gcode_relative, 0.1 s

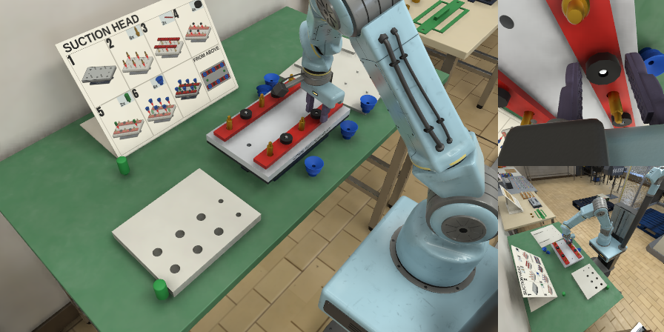R 463 -118 106, 0 0 -100, -99 17 0, 39. Base. Camera 31 583 769, 46 -50 -73, -74 -67 0

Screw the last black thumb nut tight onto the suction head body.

G91 G1 X-1.1 Y4.0 Z0.5 A0.0 B0.0 C11.9 S38.7
